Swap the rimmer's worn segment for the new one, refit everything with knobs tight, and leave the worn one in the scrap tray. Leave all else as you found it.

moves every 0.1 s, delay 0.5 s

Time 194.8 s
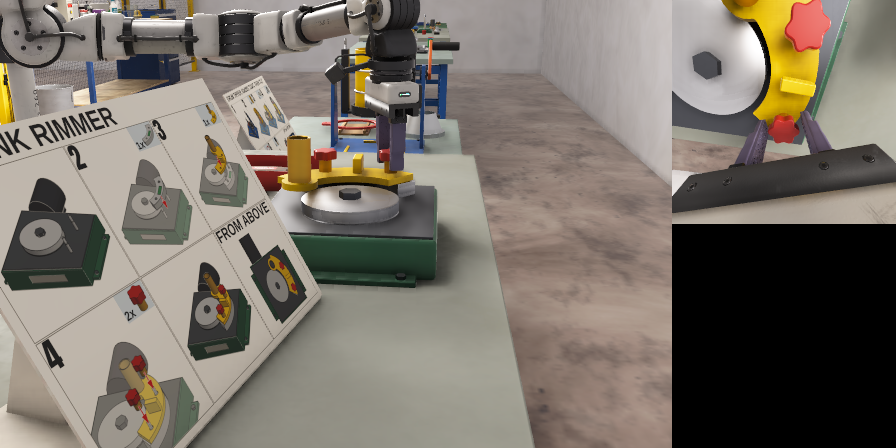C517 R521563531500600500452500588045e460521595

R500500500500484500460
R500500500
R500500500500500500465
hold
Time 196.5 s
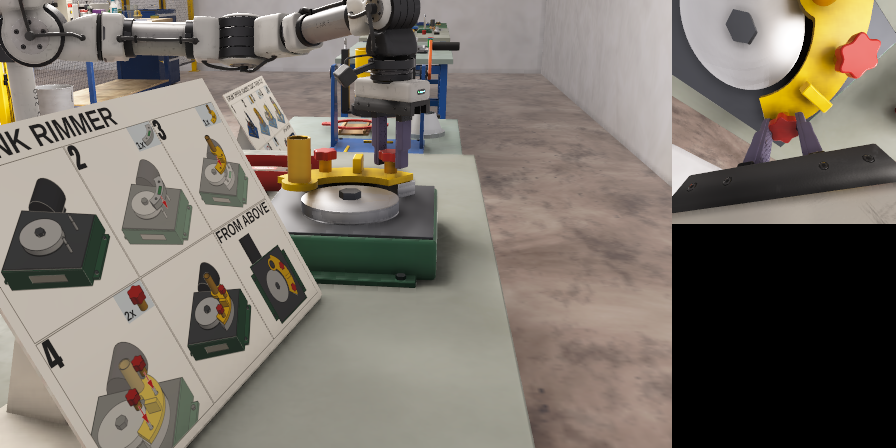C517 R521563531500600499443501582032e459521595

R499500501502560499500
R499500501502560499500e500496501
R499500501502559499500
R499500501501559499500
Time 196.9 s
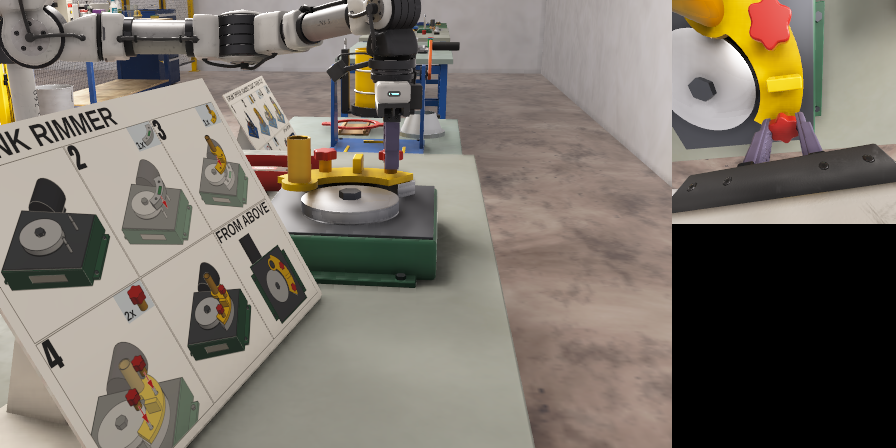C517 R521563531500600499522501598032e460519596

R499500501501559499500e500497502
R499500501501559499500
R499500501501559499500
R499500501501560499500e500498502
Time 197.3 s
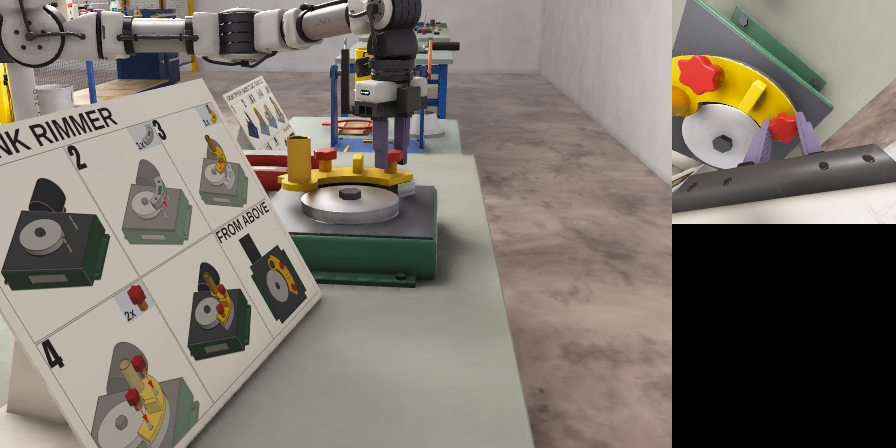C517 R521563531500600499586501550032e460518596

R499500501501558499500
R499500501501550499500
R499500501501542499500e500498503
R499500501501537499500
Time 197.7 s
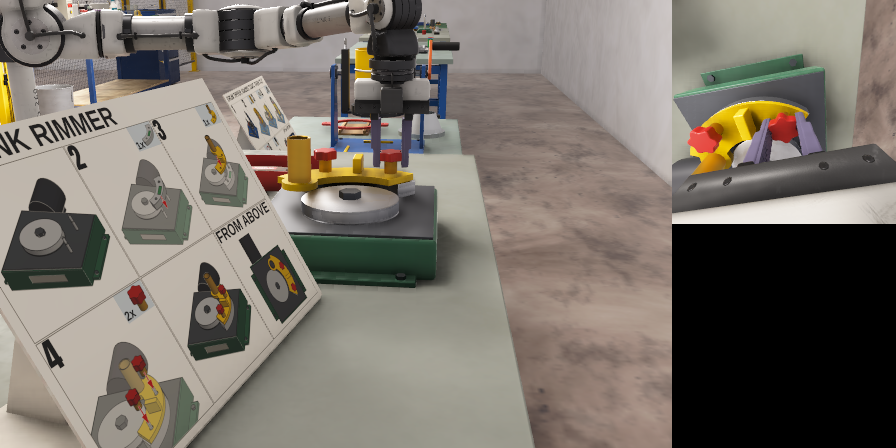C517 R521564531499600499593501462031e460518596

R499500501501536499500
R499500501501536499500
R499500501501534499500
R499500501500523499500
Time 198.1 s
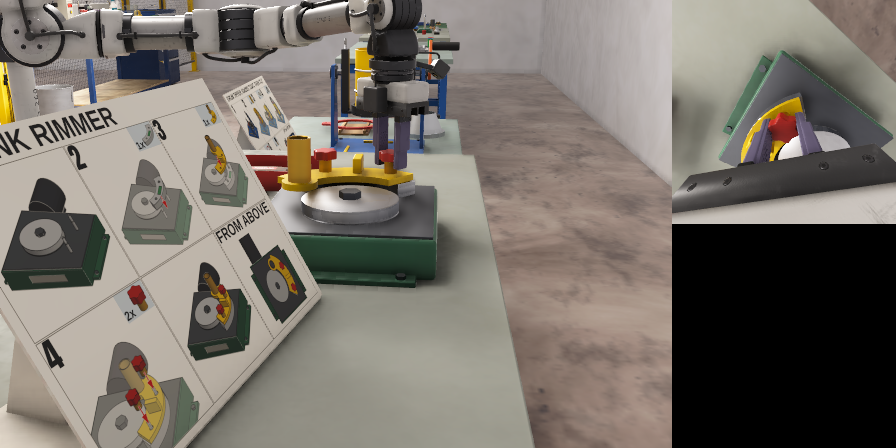C517 R521564531499600500546500411032e460517596

R499500501500512499500
Re500495501
hold
hold
